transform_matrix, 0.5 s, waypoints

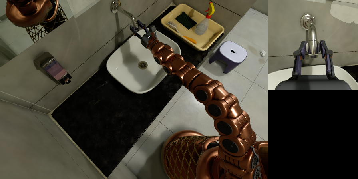R 513 -767 1111, 57 -82 9, -82 -56 11, 38. Camera 556 -187 1657, -2 -37 -93, -100 6 0
matrix: 0.039 -0.820 0.571 0.513 0.132 -0.562 -0.817 -0.767 0.990 0.107 0.086 1.111; gripper: 0.038

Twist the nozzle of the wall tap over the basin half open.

matrix: -0.099 -0.638 0.763 0.514 0.012 -0.768 -0.640 -0.767 0.995 -0.054 0.084 1.113; gripper: 0.000
